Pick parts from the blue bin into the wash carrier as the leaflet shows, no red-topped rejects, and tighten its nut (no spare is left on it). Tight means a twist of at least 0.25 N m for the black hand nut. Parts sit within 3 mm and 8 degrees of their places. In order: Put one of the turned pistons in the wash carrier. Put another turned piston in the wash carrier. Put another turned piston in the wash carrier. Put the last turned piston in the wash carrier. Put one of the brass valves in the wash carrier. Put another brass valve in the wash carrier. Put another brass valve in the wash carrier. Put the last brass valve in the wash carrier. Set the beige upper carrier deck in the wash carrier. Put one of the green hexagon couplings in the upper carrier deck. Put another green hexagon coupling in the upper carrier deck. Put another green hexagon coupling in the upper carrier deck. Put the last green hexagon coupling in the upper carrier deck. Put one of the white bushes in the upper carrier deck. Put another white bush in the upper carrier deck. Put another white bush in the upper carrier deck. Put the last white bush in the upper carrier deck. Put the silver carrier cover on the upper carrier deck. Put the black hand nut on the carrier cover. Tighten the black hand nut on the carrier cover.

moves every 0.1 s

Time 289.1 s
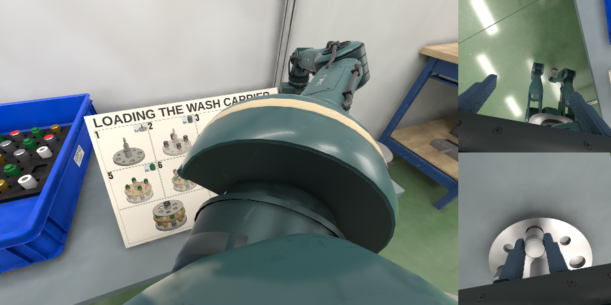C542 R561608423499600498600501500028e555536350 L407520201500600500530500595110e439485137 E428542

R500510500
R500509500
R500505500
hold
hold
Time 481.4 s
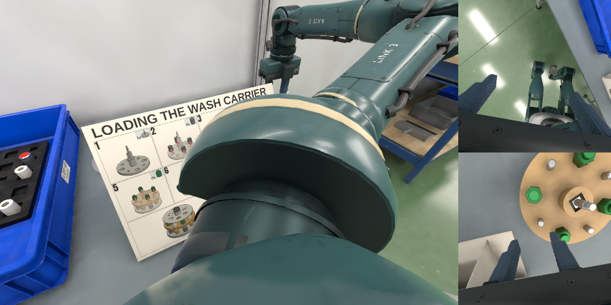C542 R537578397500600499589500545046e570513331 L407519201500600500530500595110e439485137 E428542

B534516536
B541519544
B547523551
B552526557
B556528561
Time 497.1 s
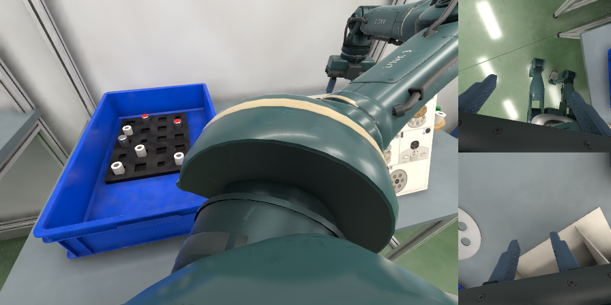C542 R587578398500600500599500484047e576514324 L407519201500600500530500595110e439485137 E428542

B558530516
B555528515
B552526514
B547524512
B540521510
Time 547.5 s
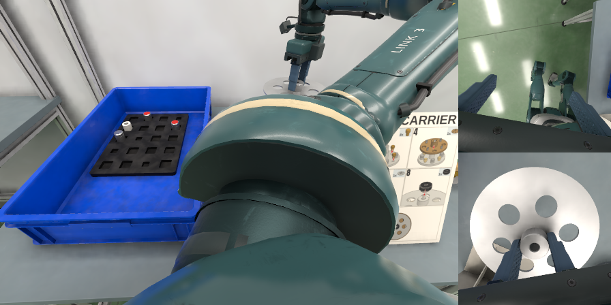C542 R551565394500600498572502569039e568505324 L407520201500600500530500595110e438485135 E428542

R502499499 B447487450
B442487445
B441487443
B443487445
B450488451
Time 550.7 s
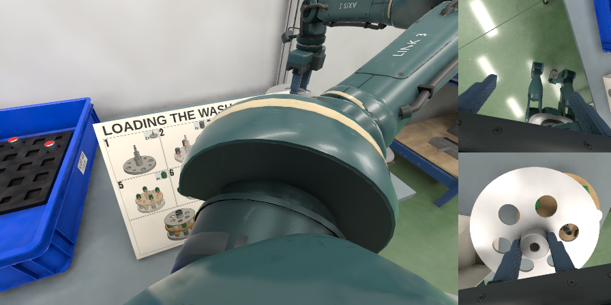C542 R553571393500600500573500569039e574507322 L407520201500600500530500595110e439485137 E428542

R517499510500500501500
R524500515
R528501517499500501500
R520503513
R510505507
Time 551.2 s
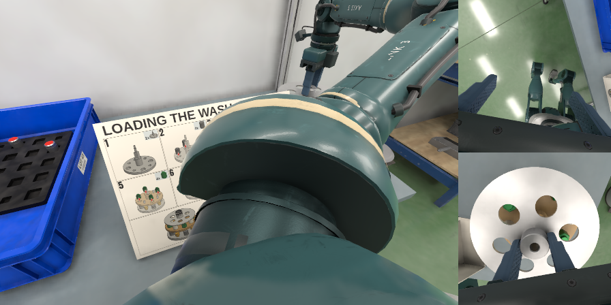C542 R564572401498600498572503569039e573511327 L407520201500600500530500595110e439485136 E428542

R504507502
R501510500
R500513500
R499514500
R499514499
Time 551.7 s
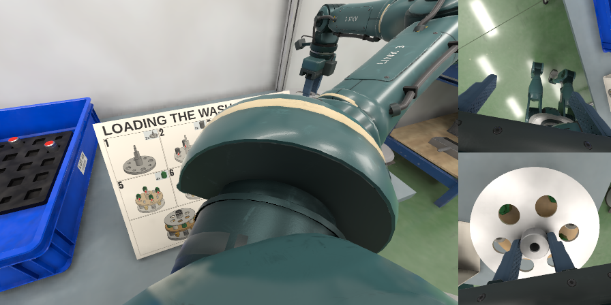C542 R565579401498600499572502569039e573513328 L407520201500600500530500595110e439485136 E428542

R499513499
R499513499
R499512499
R499506499
hold
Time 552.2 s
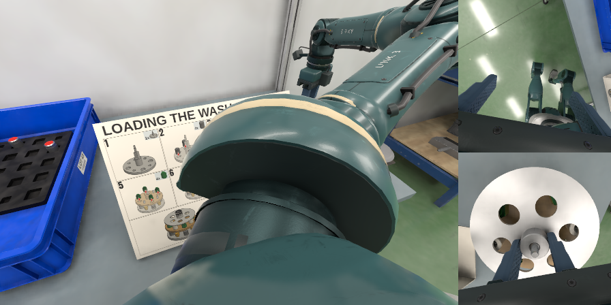C542 R565585401499600499573502569039e573515328 L407520201500600500530500595110e439485136 E428542

hold
R499500499500500500513
hold
hold
hold
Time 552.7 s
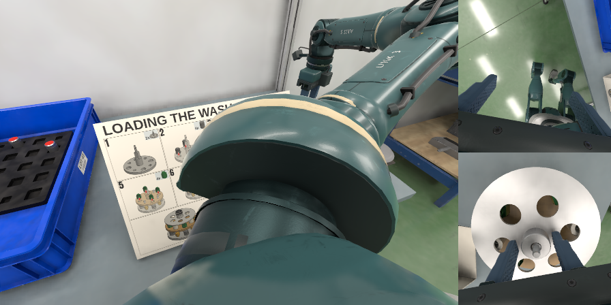C542 R565585401499600499573502569052e574515328 L407520201500600500530500595110e439485137 E428542

R500494501
R499483502
R495479508500498500500
R488483518500494499500e489503516
R483492525500493499512
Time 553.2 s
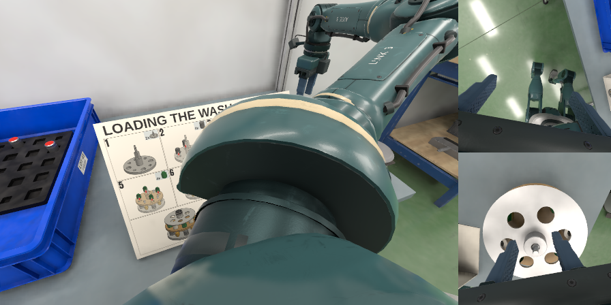C542 R561577407499600499569501573053e571515331 L407520201500600500530500595110e439485137 E428542

R483502525501493499500
R488505518501495499500
R494503508
hold
hold
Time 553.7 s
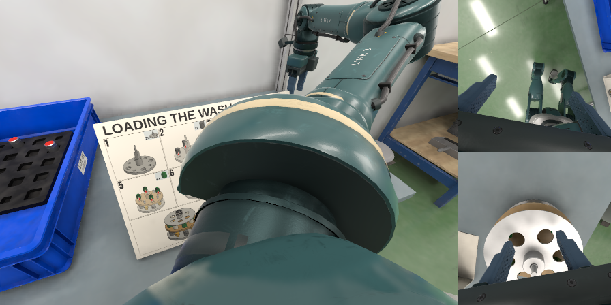C542 R557579413500600500564500576064e565517338 L407520201500600500530500595110e439485137 E428542

hold
hold
B498499502
B492495506
B483490512
B473484518
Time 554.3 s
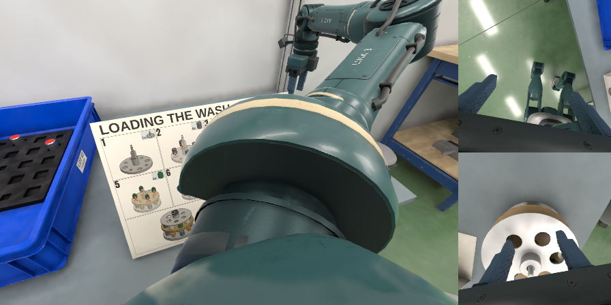C542 R557578413500600500565500576064e565517338 L407520201500600500530500595110e437485137 E428542

B465478524
B458474529
B452470533
B448467536
B446466538
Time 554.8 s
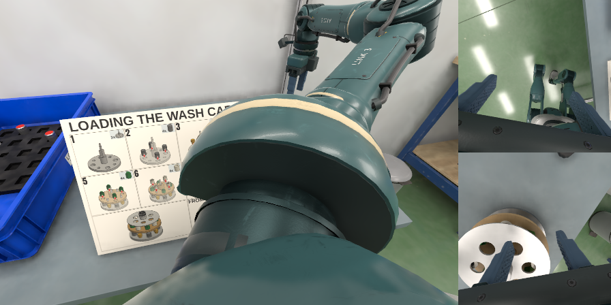C542 R557579413500600500565500576064e564517337 L407520201500600501530500595110e434485137 E428542

B445465539
B444465539
B446466538
B450468536
B454471533
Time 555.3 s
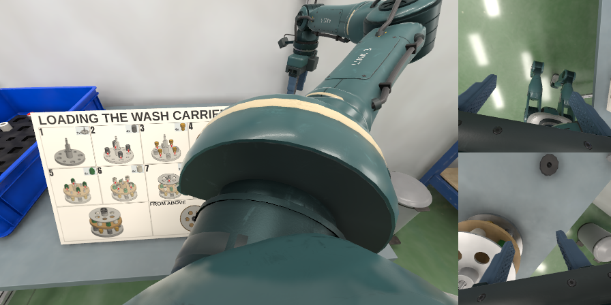C542 R557579413500600500565500576064e564517337 L407520201500600501530500595110e435485137 E428542

B460475528
B467480523
B475485518
B483490512
B492495505
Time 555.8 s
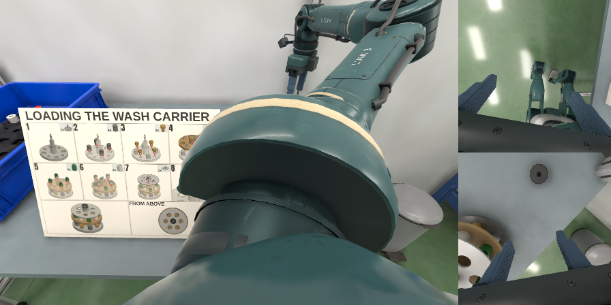C542 R557579413500600500565500576064e565517338 L407520201500600500530500595110e438485137 E428542

hold
hold
hold
hold
hold
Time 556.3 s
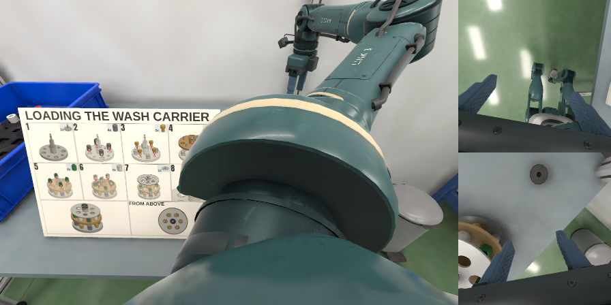C542 R557579413500600500565500576064e566517338 L407520201500600500530500595110e439485137 E428542

hold
R496508507500497500500
R491518515500494500500
R484532525500490500500
R481542532500487500500
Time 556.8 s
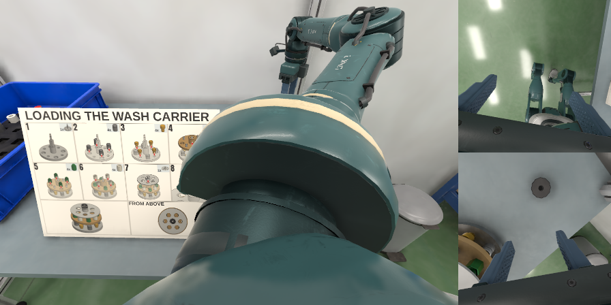C542 R552589421500600500555500583064e560522345 L407520201500600500530500595110e439485137 E428542

R483548528500489500500
R489548519500493500500
R495539510500496499500
R498528504
R499515501
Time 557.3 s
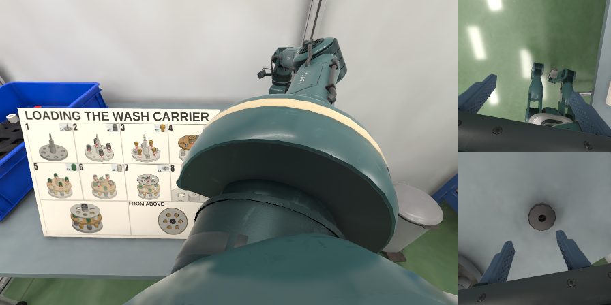C542 R548609428500600499547500588064e546536355 L407520201500600500530500595110e439485137 E428542

hold
hold
hold
R501490500
R500480501
R500471502502500502500
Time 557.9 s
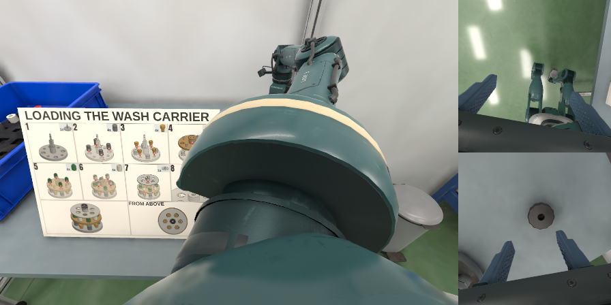C542 R548605428500600500547500588064e547534355 L407520201500600500530500595110e439485137 E428542

R497470504504502506500
R493479512511508517500
R489493519516512526500e526505484
R491509516513511522500e521514487
R494522509508507514500
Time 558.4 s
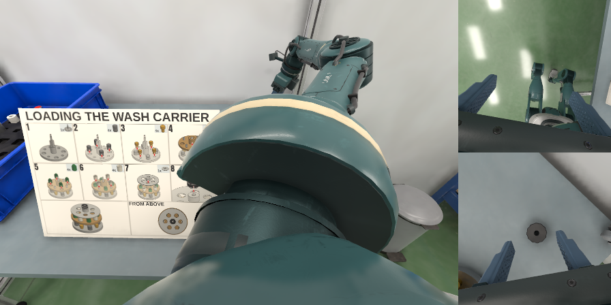C542 R544599435472594521559500581064e557535349 L407520201500600500530500595110e439486137 E428542

R497526504504503506500
R500523501
R500513500
R500504500
hold
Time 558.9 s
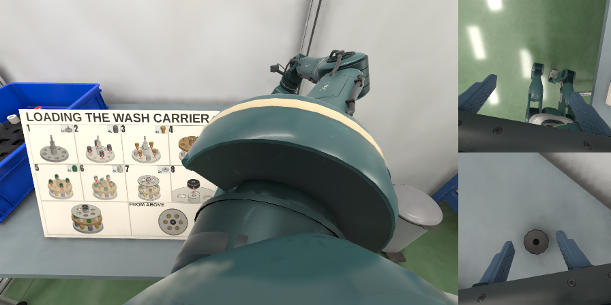C542 R543608436468592525561500579064e557540349 L407521201500600500530500595110e439486136 E428542

R500500500
R500502500
R500509500
R500516500
R500520500
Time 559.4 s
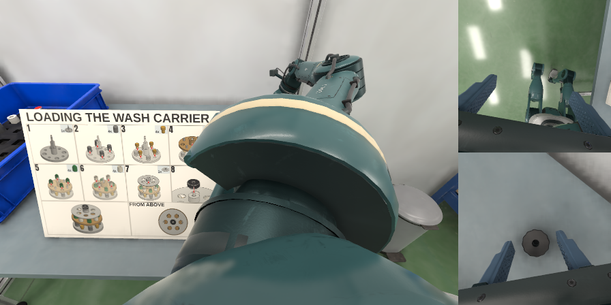C542 R543613436468592525561500579064e556541350 L407521201500600500530500595110e439486136 E428542

R500520499500500500460
R500512499500500500460
R500504500500500500460
R501500500500500500460
R500500500500500500460
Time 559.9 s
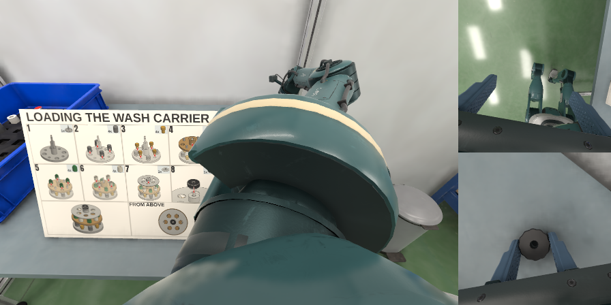C542 R543618436468591525561500579042e555544351 L407521201500600500530500595110e439486136 E428542

R500500500500500500490
R500500500500500500490
R500500500500500500490
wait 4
R500491500
R499479499500498500500
R496465495500493500500
R491455490500487500500
